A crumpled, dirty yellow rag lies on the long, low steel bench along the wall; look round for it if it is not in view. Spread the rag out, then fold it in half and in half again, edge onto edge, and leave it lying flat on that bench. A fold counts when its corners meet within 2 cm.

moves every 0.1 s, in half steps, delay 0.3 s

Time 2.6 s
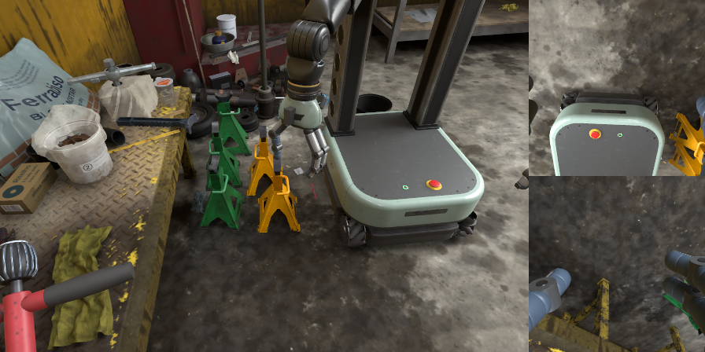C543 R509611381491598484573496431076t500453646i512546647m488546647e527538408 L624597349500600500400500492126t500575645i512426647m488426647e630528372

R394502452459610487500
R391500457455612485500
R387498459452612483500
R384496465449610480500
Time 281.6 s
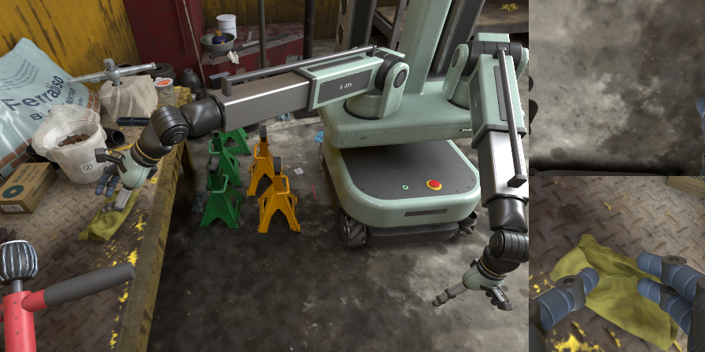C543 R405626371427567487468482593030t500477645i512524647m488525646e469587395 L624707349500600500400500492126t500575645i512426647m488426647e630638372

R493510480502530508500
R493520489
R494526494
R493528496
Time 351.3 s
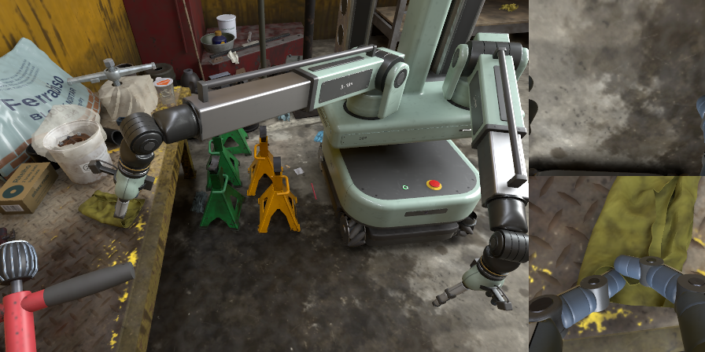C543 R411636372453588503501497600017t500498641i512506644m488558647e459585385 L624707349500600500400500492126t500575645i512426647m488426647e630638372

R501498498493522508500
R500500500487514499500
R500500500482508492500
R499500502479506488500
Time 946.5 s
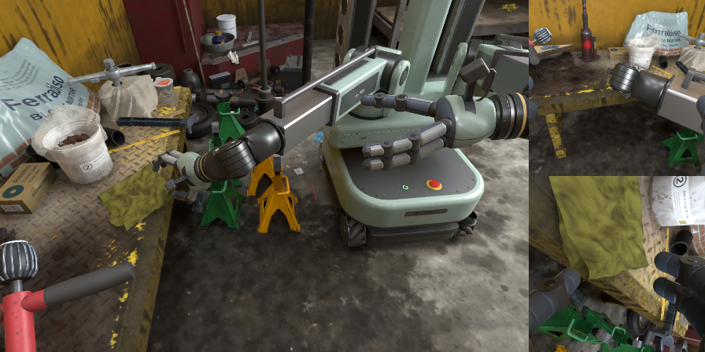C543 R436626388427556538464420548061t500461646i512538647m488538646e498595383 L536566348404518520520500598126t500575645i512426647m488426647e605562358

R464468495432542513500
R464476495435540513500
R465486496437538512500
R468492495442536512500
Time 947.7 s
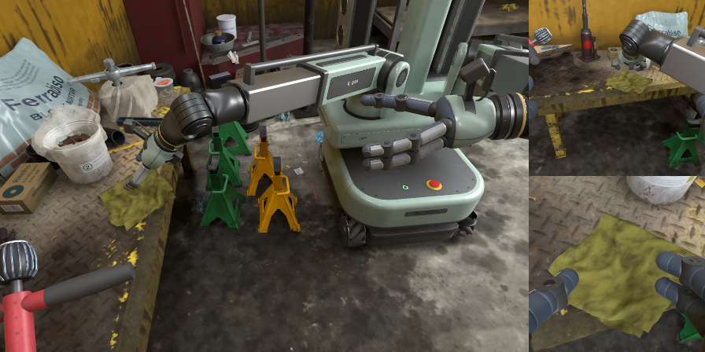C543 R421618385432571517517492598062t500460646i512539647m488539646e481579390 L536566348404518520520500598126t500575645i512426647m488426647e605562358

R468522523503476499500
R456536532503464499500
R457546530503456499500
R464552525502454501500
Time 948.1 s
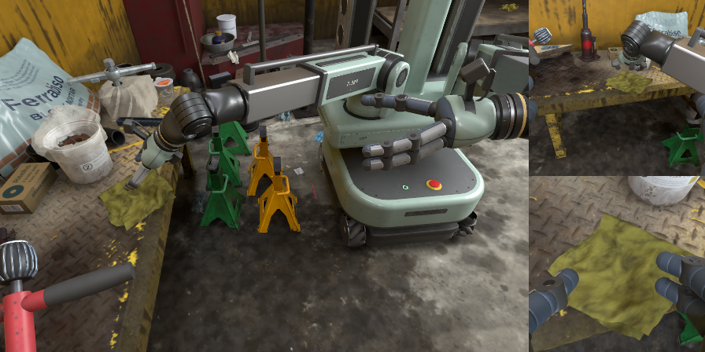C543 R420619386431571515514492599062t500460646i512539647m488539646e481579391 L536566348404518520520500598126t500575645i512426647m488426647e605562358

R474556520502456501500
R486552513502468501500
R496548507
R499538502
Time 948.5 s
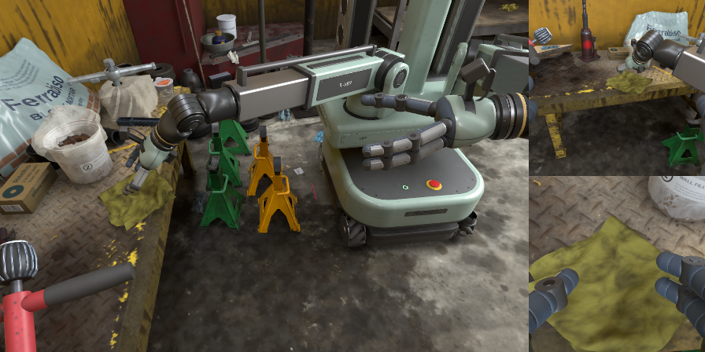C543 R413627390430571500489490599062t500460646i512539647m488539646e477586403 L536566348404518520520500598126t500575645i512426647m488426647e605562358

R503534499
R503526499
R503520499
R500512500
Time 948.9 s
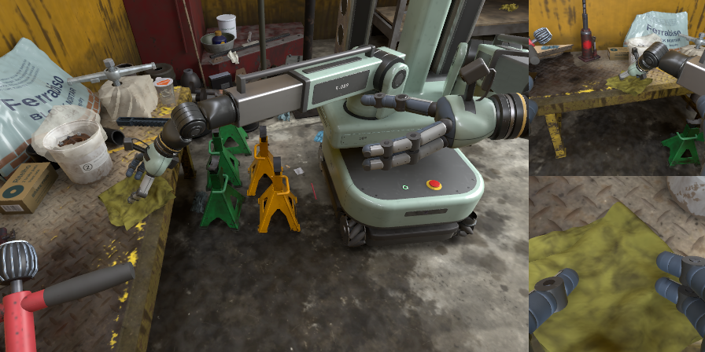C543 R411635391430571493479489597062t500460646i512539647m488539646e475593409 L536566348404518520520500598126t500575645i512426647m488426647e605562358

R500506500
hold
Rt500499500
hold
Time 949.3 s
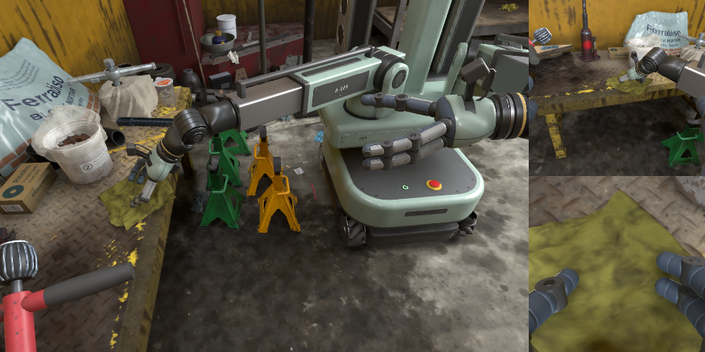C543 R412638391430571493479489597062t500460646i512539647m488539646e476596409 L536566348404518520520500598126t500575645i512426647m488426647e605562358

hold
R498502499500512500500
R496502500501526498500
R492502498503536499500t500499500
R491502499503540499500
R491502499502542501500t500499500
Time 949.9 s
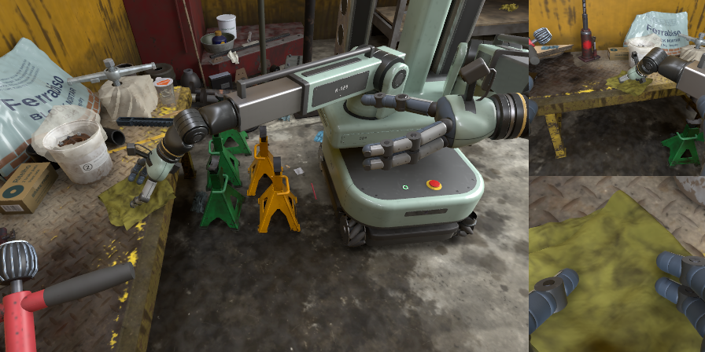C543 R412639391430571493480490597062t500460645i512539647m488539646e476597409 L536566348404518520520500598126t500575645i512426647m488426647e605562358

R491502499502542501500
R490502501503544499500
R492502502503544499500
R494502503503546499500
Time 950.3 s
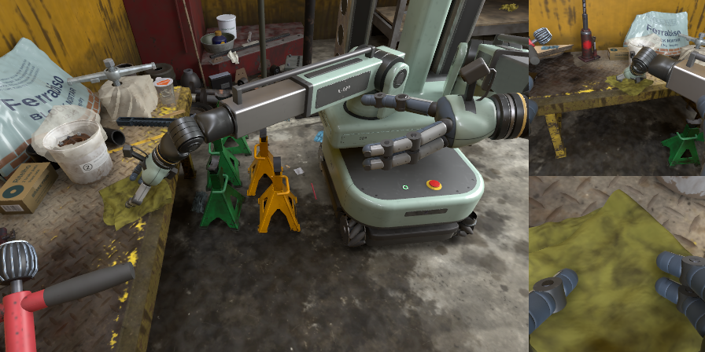C543 R410639391430571507500490600063t500459645i512539647m488539646e474596401 L536566348404518520520500598126t500575645i512426647m488426647e605562358

R493502505503546499500
R493502505503546499500t500500501
R493502505503544499500
R495502504503532499500
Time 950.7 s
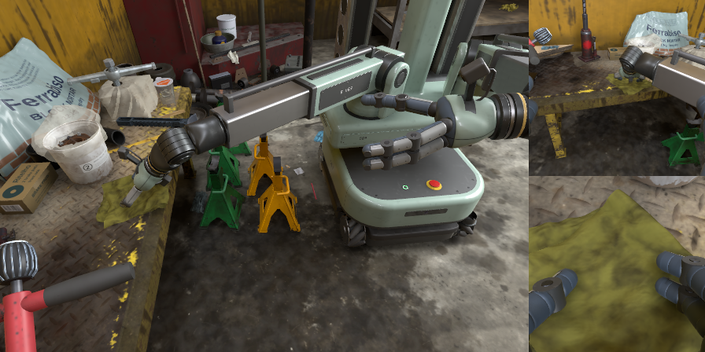C543 R409639391434571524524490596063t500459645i512539647m488539646e470596392 L536566348404518520520500598126t500575645i512426647m488426647e605562358

hold
hold
hold
hold
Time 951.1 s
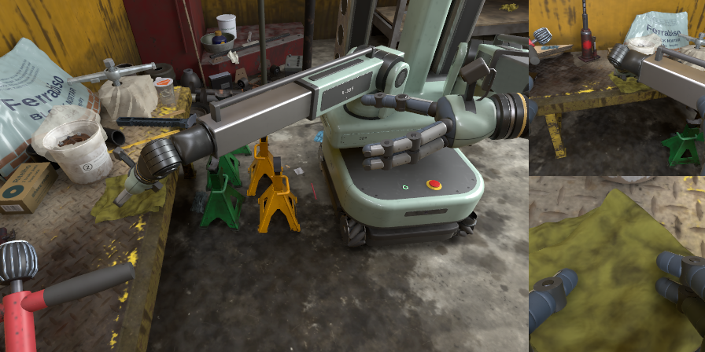C543 R408638392441571539546490588063t500459646i512539647m488539646e464596384 L536566348404518520520500598126t500575645i512426647m488426647e605562358

R501496503
R501486503
R503470502
R506450501t500501500
R512436500
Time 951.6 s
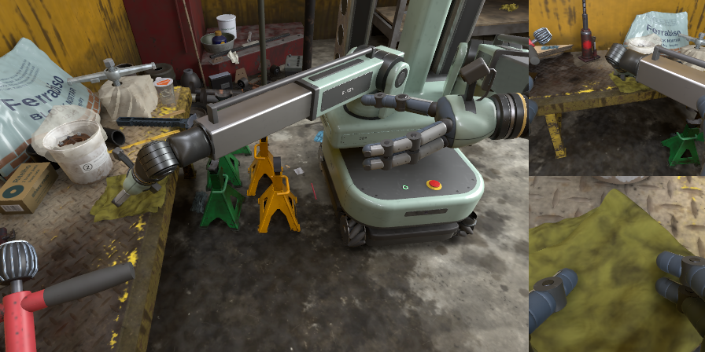C543 R408638392442571541549490587064t500459646i512539647m488539646e463596383 L536566348404518520520500598126t500575645i512426647m488426647e605562358

R515434502
R513450501
hold
hold
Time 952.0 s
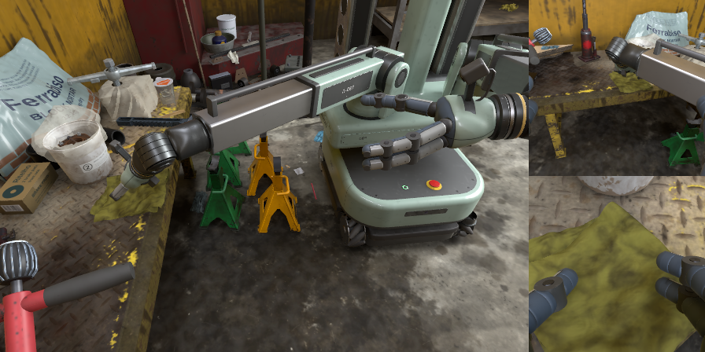C543 R409632393443571541549489586063t500459646i512539647m488539646e464591383 L536566348404518520520500598126t500575645i512426647m488426647e605562358

R502494501
hold
hold
R496498500500492500500
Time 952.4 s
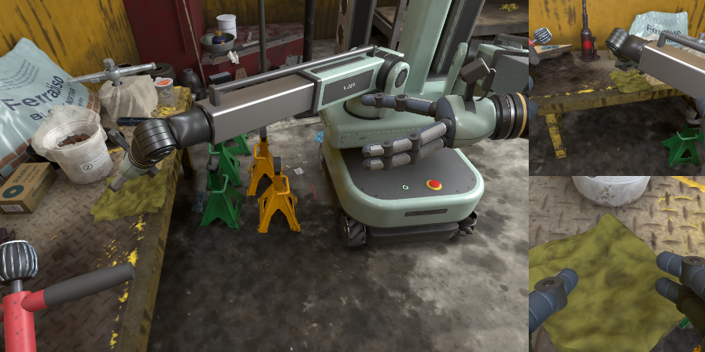C543 R411627393443571541549489586063t500459646i512539647m488539646e465586383 L536566348404518520520500598126t500575645i512426647m488426647e605562358

R491498499500482500500
R487500499500468500500
R484500500499460502500
R484502500499454502500
R487506499499452502500
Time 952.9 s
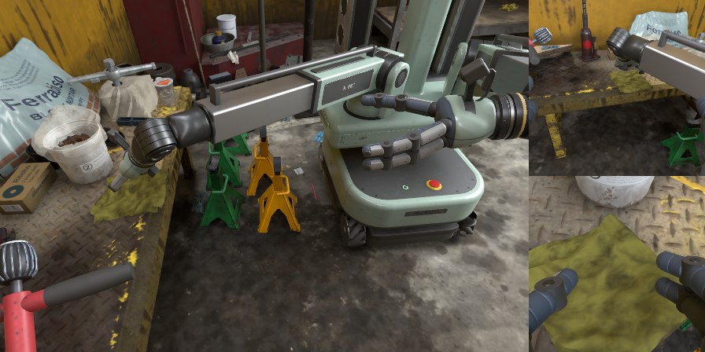C543 R410626393442571539546489588063t500459646i512539647m488539646e465586384 L536566348404518520520500598126t500575645i512426647m488426647e605562358

R488510500500452500500
R490514501500452500500
R492514502500454500500
R495516504499458502500
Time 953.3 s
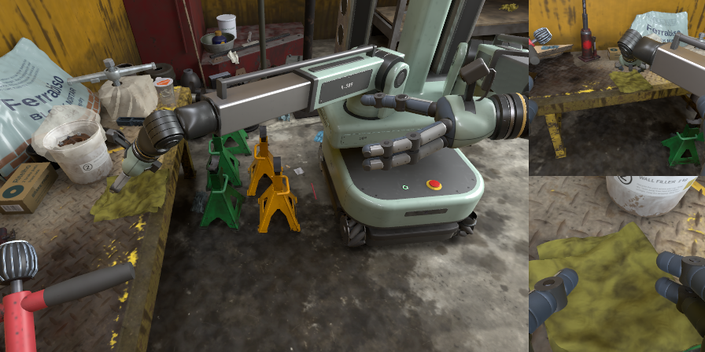C543 R407627392434571524523489597063t500459646i512539647m488539646e468587393 L536566348404518520520500598126t500575645i512426647m488426647e605562358

R499522502499470502500
R502528501
R501532498
R500532500
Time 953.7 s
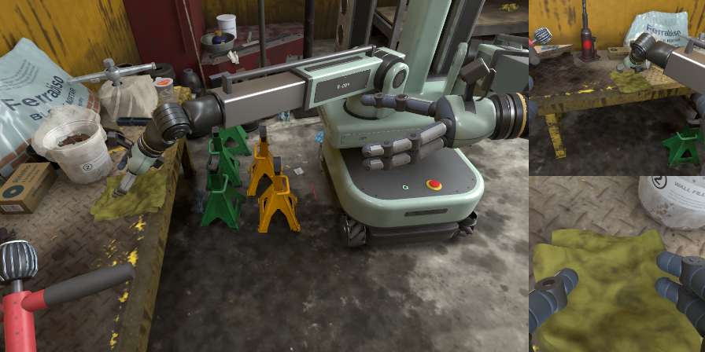C543 R405630392430571505496489599063t500459646i512539647m488539646e469589402 L536566348404518520520500598126t500575645i512426647m488426647e605562358

R500528500
R502522501
R502514501
R502506501500498500500
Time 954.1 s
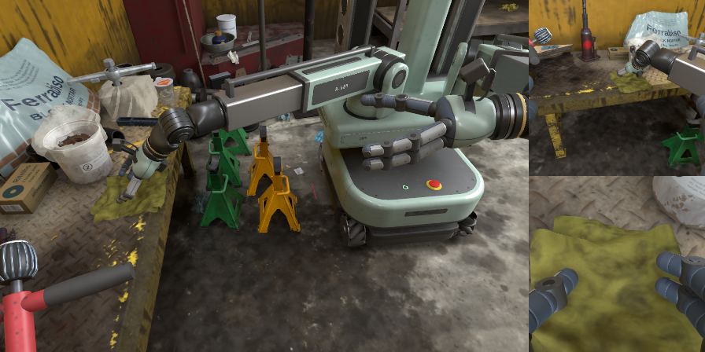C543 R405636392429571500489489599063t500459646i512539647m488539646e469594405 L536566348404518520520500598126t500575645i512426647m488426647e605562358

hold
R502504501
R502504501501500498500
Rt500499499
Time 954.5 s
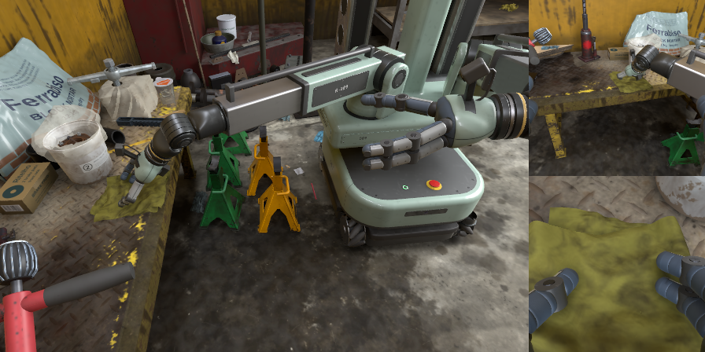C543 R405638392429570500489490599063t500460646i512539647m488539646e470596406 L536566348404518520520500598126t500575645i512426647m488426647e605562358

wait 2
R512502500
R523502500
R533502499
R536502498t500499501
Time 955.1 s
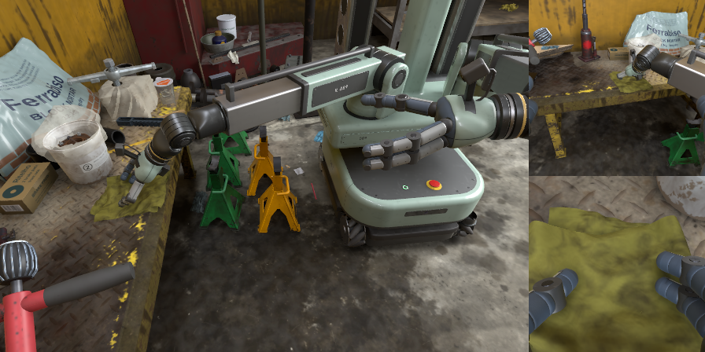C543 R405639392429571499489490599063t500459645i512539647m488539646e469597406 L536566348404518520520500598126t500575645i512426647m488426647e605562358

R536502498
R535502500m500500501
R535502500
R535502500
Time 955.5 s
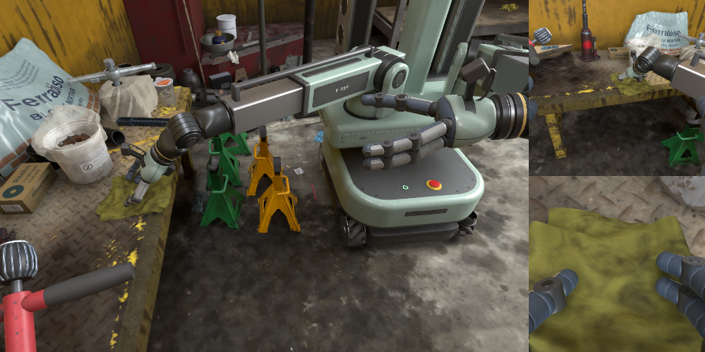C543 R409639392429571499489490599063t500460645i512539647m488540646e473597406 L536566348404518520520500598126t500575645i512426647m488426647e605562358

R535502500m500499500
R533504499
R524504498m500499499
hold
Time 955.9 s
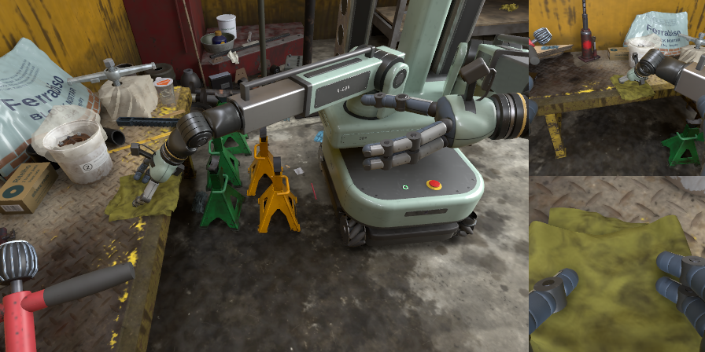C543 R415639392429571499489490599063t500460645i512539647m488540647e479597407 L536566348404518520520500598126t500575645i512426647m488426647e605562358

hold
R504502500
hold
hold
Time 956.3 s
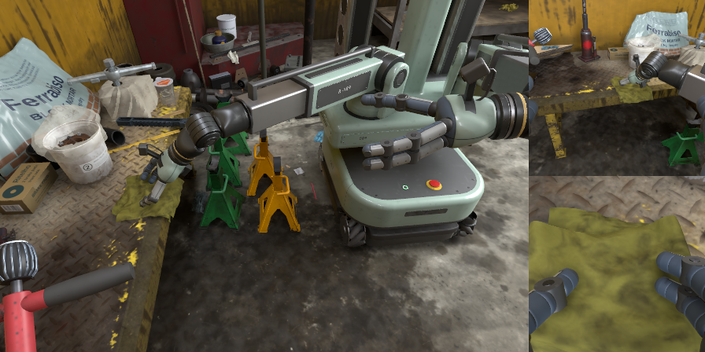C543 R419639392429571499489490599062t500460645i512539647m488539646e482597407 L536566348404518520520500598126t500575645i512426647m488426647e605562358

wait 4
R501504510t500498500
R501504519
R500502528
R498502531t500501501
R498502524t500501500i500499500m500499500
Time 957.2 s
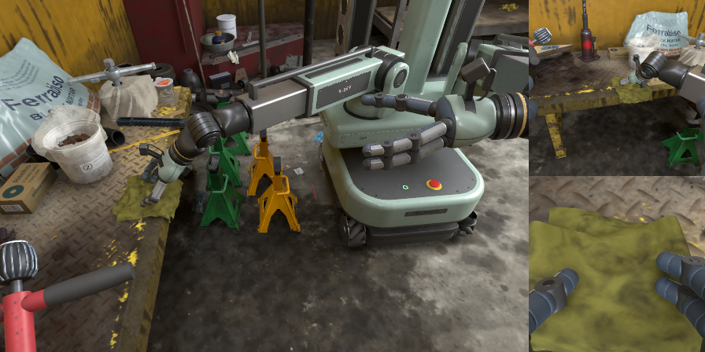C543 R419639392429571499489490599063t500459645i512539647m488539646e483597407 L536566348404518520520500598126t500575645i512426647m488426647e605562358

Rt500505500i500497500m500497500
Rt500510499i500494499m500494500
Rt500514499i500491499m500492500
Rt500510499
